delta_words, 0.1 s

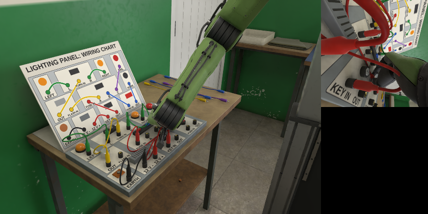R 30 476 743, 46 71 53, -75 -1 66, 0, tips 13 37 124, 17 58 126, 6 45 63, -10 43 56. Camera 1332, 0 47 88, 100 -1 0

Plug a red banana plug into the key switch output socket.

R up 10 tipaway 2 cw 1 tipright 1 open 1t504521492i503477490m500500500r500500500
